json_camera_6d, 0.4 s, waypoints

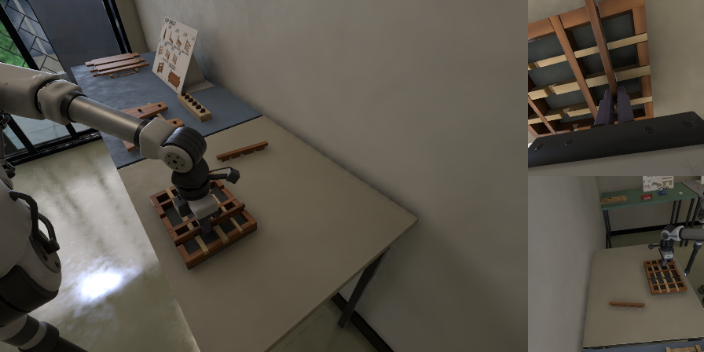R -142 119 610, 1 74 67, 59 54 -61, 7. Base. Camera 542, -1 -74 -67
{"arm": {"position": [-0.142, 0.119, 0.610], "rotation": [0.810, -0.398, 0.431, 0.586, 0.536, -0.608], "gripper": 0.007}, "base": [0.000, 0.000, 0.000]}

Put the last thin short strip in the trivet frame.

{"arm": {"position": [-0.142, 0.122, 0.613], "rotation": [0.810, -0.398, 0.431, 0.586, 0.536, -0.608], "gripper": 0.000}, "base": [0.000, 0.000, 0.000]}
